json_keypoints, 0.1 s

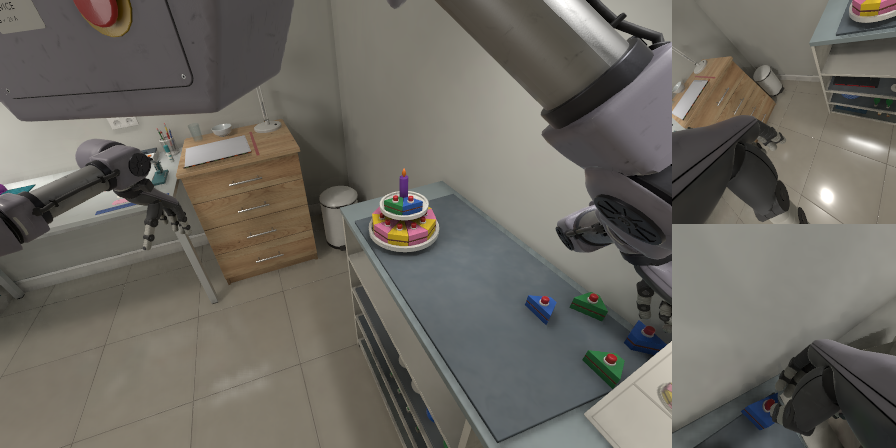R 134 -696 87, 0 0 -100, -50 -87 0, 17, tips 15 31 124, 22 63 125, 5 63 126, -11 40 66, -27 38 59. L 167 305 173, -33 4 -94, -94 5 34, 96, tips 15 12 123, 26 -105 124, 5 -106 125, -16 -106 122, -40 -102 103. Base. Camera -325 -279 604, 78 24 -58, 22 -97 -11
{"right": {"points": [134.1, -695.7, 207.3, 143.3, -679.7, 87.4, 125.1, -711.4, 87.3], "thumb": [14.8, 31.1, 123.9], "index": [21.8, 62.6, 125.1], "middle": [5.0, 62.7, 125.6], "ring": [-11.3, 40.0, 65.8], "little": [-27.0, 37.6, 59.4]}, "left": {"points": [207.2, 299.5, 286.2, 112.5, 307.4, 192.7, 221.6, 301.6, 153.7], "thumb": [15.0, 12.0, 123.1], "index": [25.9, -105.4, 124.4], "middle": [5.0, -106.2, 125.3], "ring": [-16.1, -106.3, 121.7], "little": [-39.7, -102.0, 103.2]}, "base": [0.0, 0.0, 0.000]}

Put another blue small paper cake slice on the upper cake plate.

{"right": {"points": [134.0, -694.5, 197.3, 143.2, -678.5, 77.3, 125.1, -710.3, 77.3], "thumb": [14.7, 31.1, 123.9], "index": [21.8, 62.7, 125.1], "ring": [-11.5, 40.0, 65.9], "little": [-27.3, 37.5, 59.5]}, "left": {"points": [207.2, 299.5, 286.2, 112.5, 307.5, 192.7, 221.6, 301.7, 153.8]}, "base": [0.1, 0.1, 0.000]}
